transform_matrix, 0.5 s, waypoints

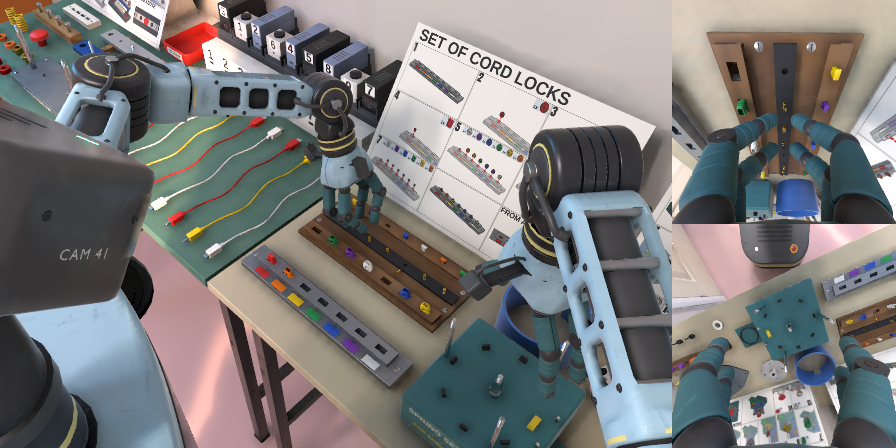R 471 56 249, 0 0 -100, 0 100 0, 112, tips 19 -66 131, 19 66 131, -19 66 131, -19 -66 131. L 462 439 50, 12 -32 -94, 93 37 0, 12, tips 18 15 131, 19 -14 131, -19 -14 131, -19 14 131. Base. Camera 158 -196 791, 26 63 -73, 92 -40 -2
right matrix: -1.000 0.001 -0.001 0.471 0.001 1.000 -0.002 0.056 0.001 -0.002 -1.000 0.249; gripper: 0.112; thumb: 0.019 -0.066 0.131; index: 0.019 0.066 0.131; middle: -0.019 0.066 0.131; ring: -0.019 -0.066 0.131
left matrix: -0.351 0.929 0.122 0.462 0.873 0.371 -0.317 0.439 -0.339 -0.005 -0.941 0.050; gripper: 0.012; thumb: 0.018 0.015 0.131; index: 0.019 -0.014 0.131; middle: -0.019 -0.014 0.131; ring: -0.019 0.014 0.131
base: 0.000 0.000 0.000

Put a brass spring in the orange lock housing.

right matrix: -1.000 0.001 -0.002 0.472 0.001 1.000 -0.002 0.056 0.002 -0.002 -1.000 0.248
left matrix: -0.351 0.928 0.123 0.462 0.873 0.372 -0.316 0.440 -0.339 -0.003 -0.941 0.033; gripper: 0.013; thumb: 0.018 0.016 0.132; middle: -0.019 -0.013 0.131
